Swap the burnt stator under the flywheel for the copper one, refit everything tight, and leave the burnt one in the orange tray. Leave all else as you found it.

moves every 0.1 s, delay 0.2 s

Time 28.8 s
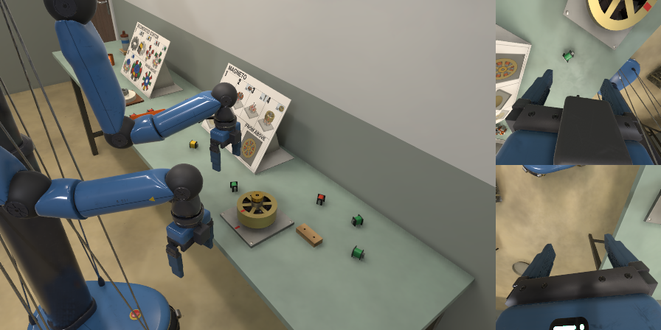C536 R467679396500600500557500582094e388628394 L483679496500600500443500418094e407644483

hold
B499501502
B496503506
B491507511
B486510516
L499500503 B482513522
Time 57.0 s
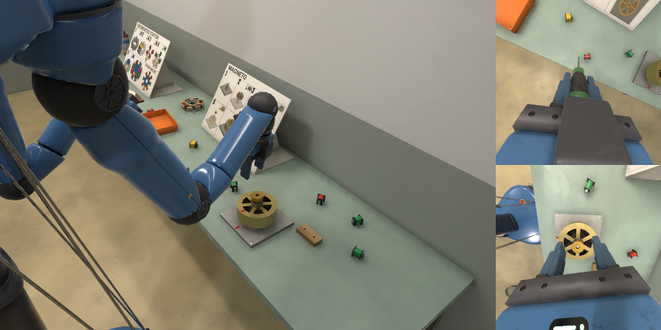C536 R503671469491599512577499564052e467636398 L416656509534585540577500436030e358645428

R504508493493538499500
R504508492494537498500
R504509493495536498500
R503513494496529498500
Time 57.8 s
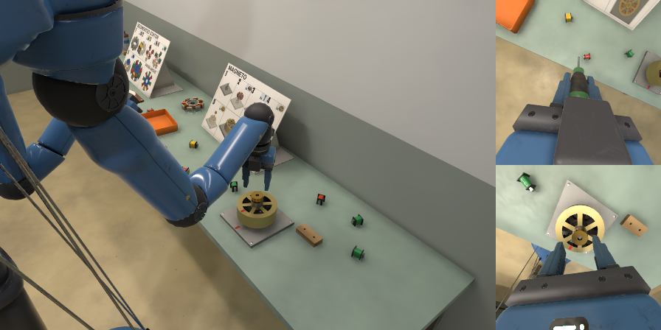C536 R507680464500600500596500473052e465637397 L416656509534585540577500436030e358645428

R499500500
hold
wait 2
R500505500
R501511499
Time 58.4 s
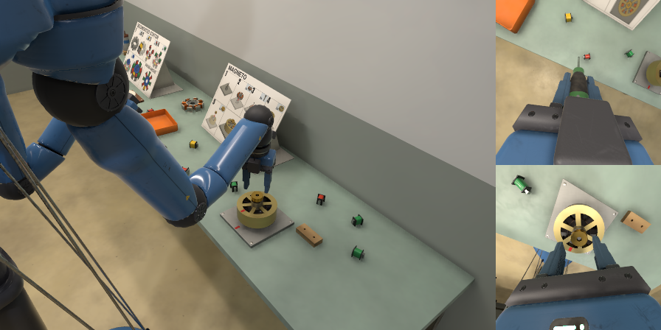C536 R507681463500600500596500471052e465636397 L416656509534585540577500436030e358645428

R501516499
R500519500
R500517500
R500511500
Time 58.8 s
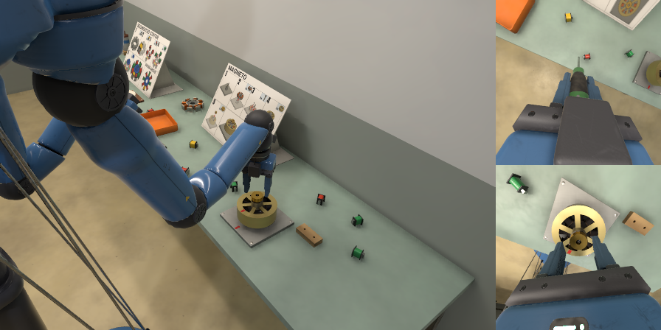C536 R507685463500600499596500471052e465637396 L416656509534585540577500436030e358645428

R500505500
hold
hold
R500499499500501500460
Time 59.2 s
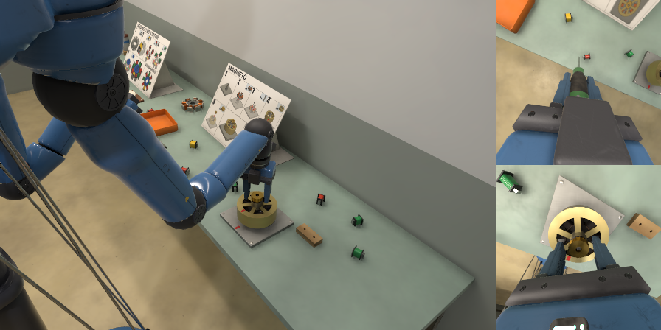C536 R507691463500600500596500471052e465637396 L416656509534585540577500436030e358645428

R500500499500501500460
R500500500500500500460
hold
R500499500500500500463
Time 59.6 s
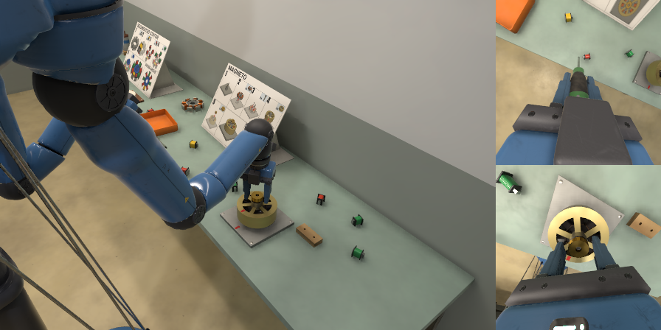C536 R507691463500600500595500470044e465637396 L416656509534585540577500436030e358645428

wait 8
R499498500
hold
hold
hold
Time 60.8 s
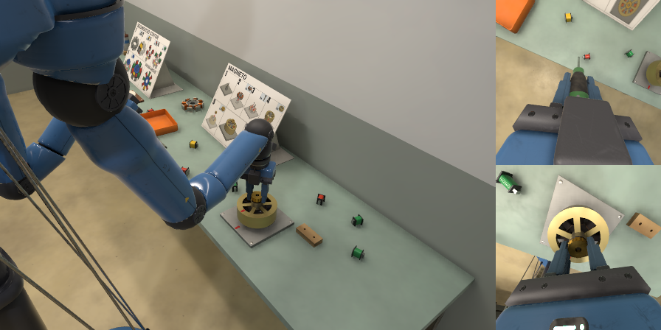C536 R507691463500600499595500470034e465637396 L417656509534585540577500436030e358645428

R499498501500477500500
R499498501500454500500
R499498501500446500500
R499498501500445500500
R499498501500445501500
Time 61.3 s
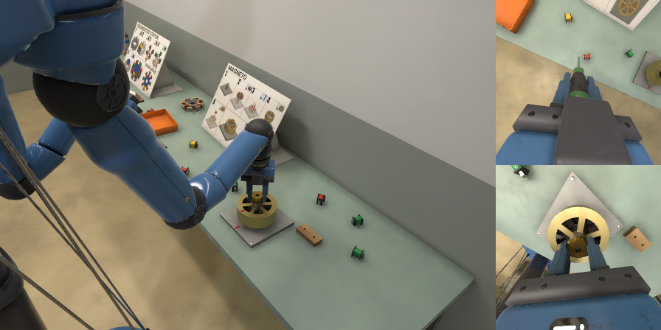C536 R507691463500600500600500503034e465637396 L417656509534585540577500436030e358645428

R499498500500445501500
R499498500500445500500
R499498501500446501500
R498498501500446501500
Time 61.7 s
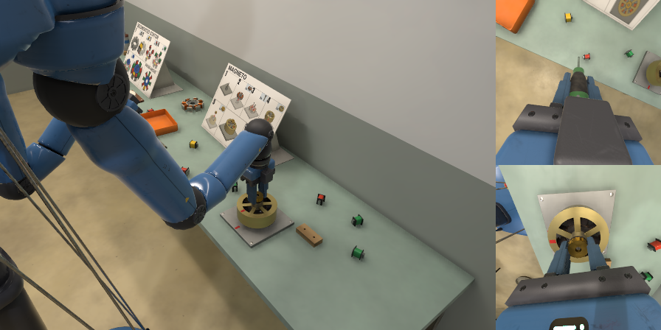C536 R507691464500600500565500576034e465637396 L417656509534585540577500436030e358645428

R498498500500445500500
R498498500500445500500
R498498500500446500500
R498498500500446500500
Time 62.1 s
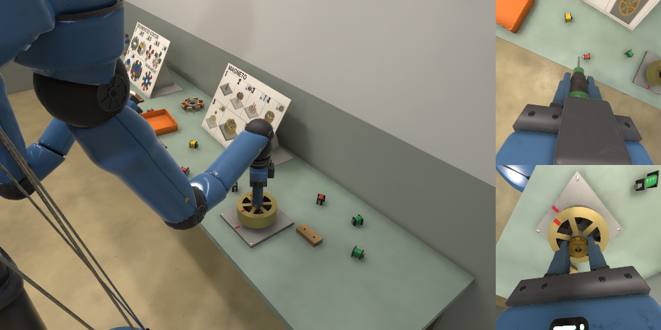C536 R507691464500600500489500599034e464637396 L417656509534585540577500436030e358645428

R498498500500445500500
R498498500500445500500
R498498500500446500500
R498498500500446500500
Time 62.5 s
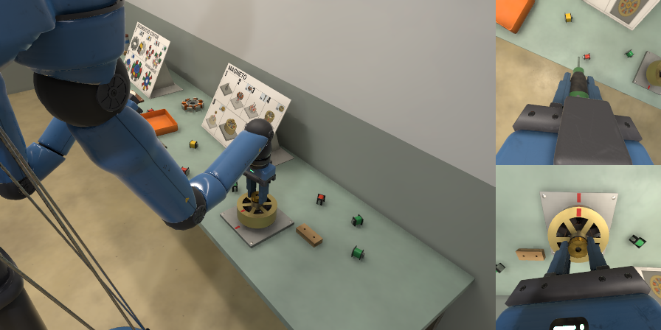C536 R507691464500600500420500560034e464637396 L417656509534585540577500436030e358645428

R498498500500446500500
R499498500500446500500
R499498500500445500500
R499498500500445500500
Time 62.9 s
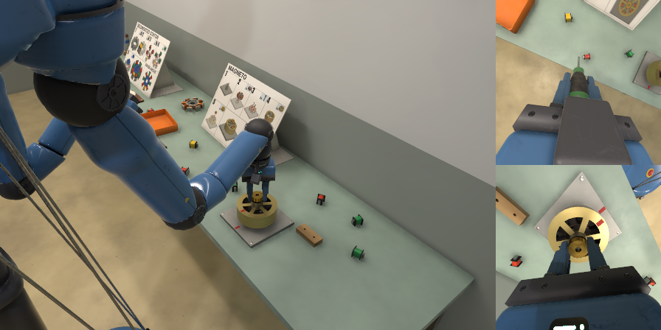C536 R506691464500600500402500482034e464637396 L417656509534585540577500436030e358645428

R499498500500446500500
R499498500500446500500
R499498500500446500500
R499498500500446500500
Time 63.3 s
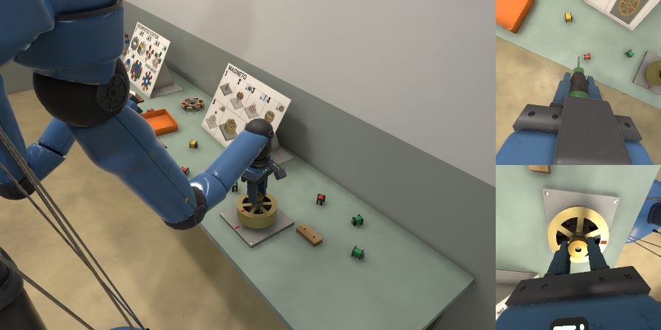C536 R507691463500600500447500415034e464637396 L417656509534585540577500436030e358645428

R499498500500446500500
R499498501500446500500
R499498501500450500515
R499498501500469500509
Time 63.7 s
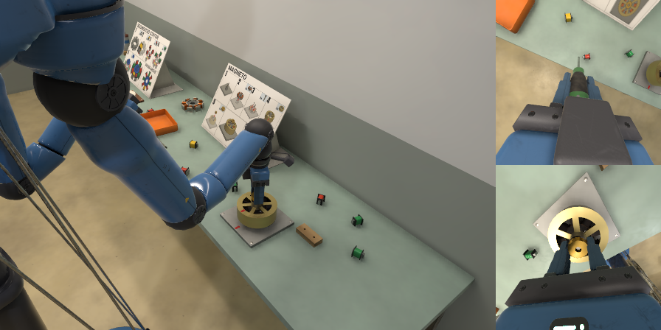C536 R507691463500600500526500404034e464637396 L417656509534585540577500436030e358645428

hold
hold
R499499500
hold
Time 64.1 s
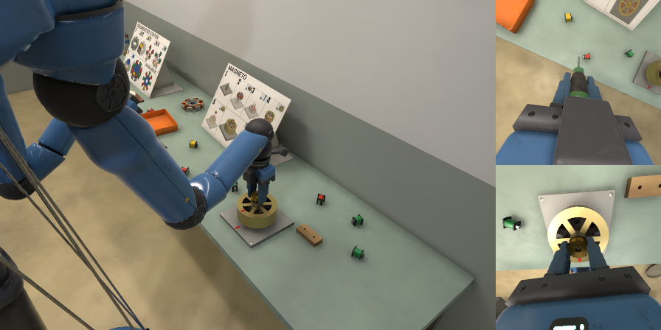C536 R507690463500600500568500427039e465637396 L417656509534585540577500436030e358645428

R500500499500504500500
R500500499500523500500
R500500499500543500500
R500500500500552500500
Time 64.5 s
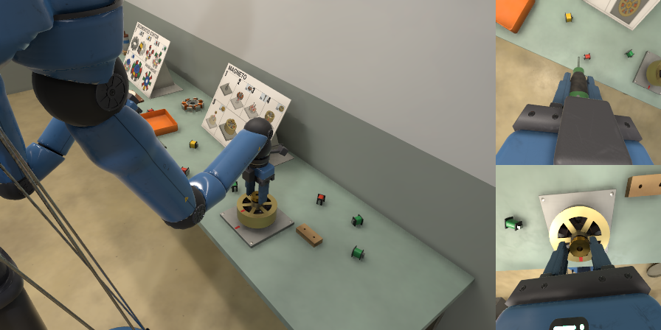C536 R507690464500600500566500425043e464637396 L416656509534585540577500436030e358645428

R500500500500554500500
R500500500500554500500
R500500500500554500500
R500499500500554500500
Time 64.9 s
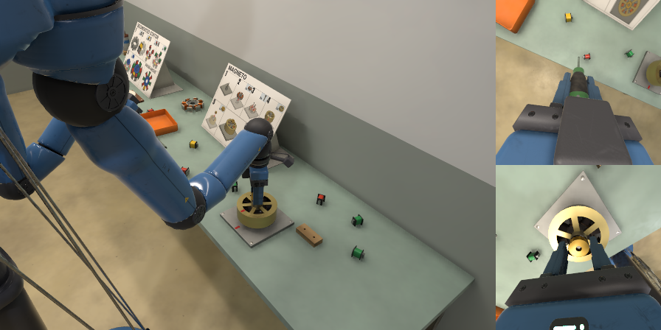C536 R506690463500600500499500400043e464637396 L416656509534585540577500436030e358645428

R500499500500554500500
R500500499500554500500
R500500499500554500500
R500499500500554500500
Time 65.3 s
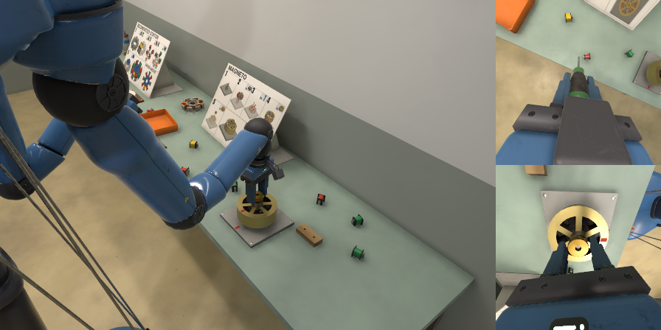C536 R506690464500600500426500433043e464637396 L417656509534585540577500436030e358645428

R500499500500554500500
R500500500500554500500
R500500500500554501500
R500500500500554501500
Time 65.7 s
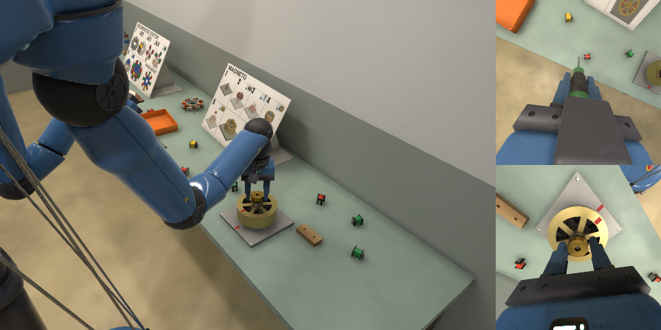C536 R506690464500600500400500509043e464637396 L416656509534585540577500436030e358645428

R500500500500554500500
R500499500500554500500
R500499500500553500500
R500500500500553500500
